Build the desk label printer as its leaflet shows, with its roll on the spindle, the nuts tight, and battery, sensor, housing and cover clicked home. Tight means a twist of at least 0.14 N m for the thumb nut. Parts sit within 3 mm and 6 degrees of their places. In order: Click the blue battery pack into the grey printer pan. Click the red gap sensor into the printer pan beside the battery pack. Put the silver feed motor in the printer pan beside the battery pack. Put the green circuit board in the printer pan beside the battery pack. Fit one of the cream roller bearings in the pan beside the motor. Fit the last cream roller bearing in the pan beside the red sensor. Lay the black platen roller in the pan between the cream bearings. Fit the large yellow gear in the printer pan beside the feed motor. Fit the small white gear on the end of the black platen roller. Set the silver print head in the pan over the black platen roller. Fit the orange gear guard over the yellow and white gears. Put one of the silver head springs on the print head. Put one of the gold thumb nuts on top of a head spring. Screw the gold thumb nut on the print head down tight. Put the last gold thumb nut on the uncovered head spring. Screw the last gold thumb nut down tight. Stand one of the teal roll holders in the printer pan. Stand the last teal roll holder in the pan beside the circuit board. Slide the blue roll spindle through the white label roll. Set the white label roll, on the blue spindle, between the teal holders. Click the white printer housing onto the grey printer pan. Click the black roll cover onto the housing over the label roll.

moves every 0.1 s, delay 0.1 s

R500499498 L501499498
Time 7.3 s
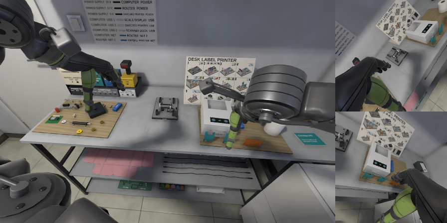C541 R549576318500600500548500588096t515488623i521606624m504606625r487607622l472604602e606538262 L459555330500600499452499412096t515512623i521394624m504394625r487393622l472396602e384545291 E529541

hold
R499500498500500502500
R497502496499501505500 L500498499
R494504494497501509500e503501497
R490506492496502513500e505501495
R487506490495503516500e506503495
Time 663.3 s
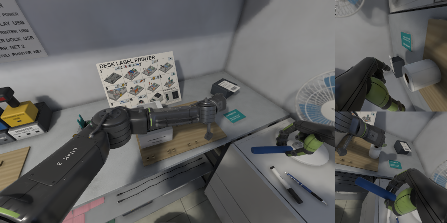C544 R590591307482598501500499600016t513532624i523563625m506563625r490543556l478542551e632560215 L552609377486552585401501483063t515506624i515401626m506456574r490459566l479461560e464571310 E500543

L501508500
L500503499501501500500
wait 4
L498499499
hold
hold
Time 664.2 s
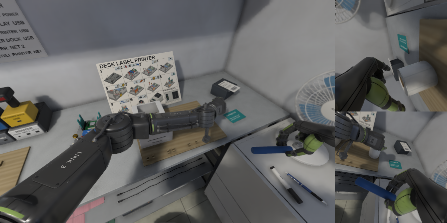C544 R590591307482598501500499600016t513532624i523563625m506563625r490543556l478542551e632560215 L554613378489547587401499488063t515506624i515401626m506456574r490459566l479461560e465575308 E500543

hold
Lm500500501
Lt500501500i502498500m499500512
Lt500504499i505496499m498488533
Lt500505499i507494499m499459547
Lt500505499i506494499m501445538
Lm502451517
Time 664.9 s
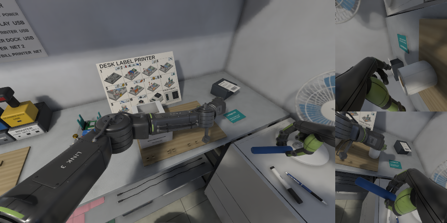C544 R590591307482598501500499600016t513532624i523563625m506563625r490543556l478542551e632560215 L554613378489547587401499488079t515510624i521398626m504433618r490459566l479461560e465575308 E500543

Lm502472502
hold
hold
L498502499t500496501i500506501m500504500
L498508499t500494501
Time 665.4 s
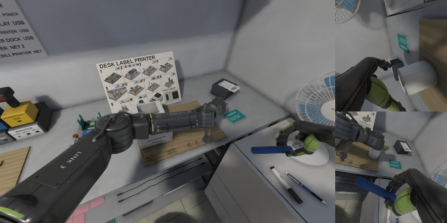C544 R590591307482598501500499600016t513532624i523563625m506563625r490543556l478542551e632560215 L554613378489547587401499488096t515512623i523395624m507394625r490459566l479461560e465575308 E500543

L497515499m500505500
L498520499501500499500t500495501i500502501m500501500
L499521499t500499500i501500500m500502500
L499519499e506518491
Rt502517494m500488495 L499513499e505515492
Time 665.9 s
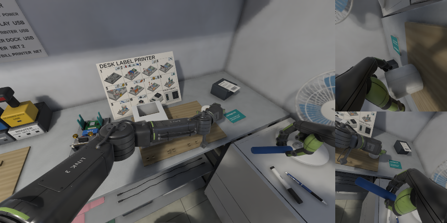C544 R590591307482598501500499600016t513532624i523563625m506563625r490543556l478542551e632560215 L554623378490547588401500488089t515505624i524401626m506400625r490459566l479461560e466581306 E500543

L498507499
L499502499
hold
hold
Lt500494500i500505500m500505500
hold
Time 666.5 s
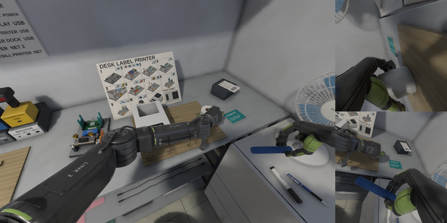C544 R590591307482598501500499600016t514532623i523564625m506563625r490543556l478542551e632560215 L554627378490547588401500488090t515505624i524401625m506400625r490459566l479461560e467585304 E500543

Lt500495500i500505500m500505500
Lt500495500i500505500m500505500
Lt500494500i500505500m500505500
Li500505500m500505500
Lt500495500i500505500m500505500
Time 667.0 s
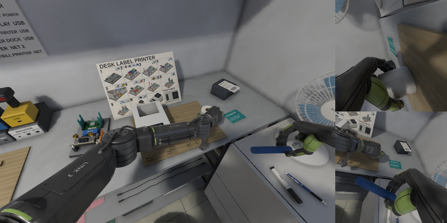C544 R590591307482598501500499600016t514532623i523564625m506563625r490543556l478542551e632560215 L554627378490547588401500488073t515497624i524409625m506408625r490459566l479461560e467585304 E500543

Lt500500501i500505500m500505500
Lt500501500i500501500m500505500
Lt500498500m500501500
Lt501486499i499505500m500504499r500500499l500499499
Lt501474498i499511500m500509499r500500497l501500497
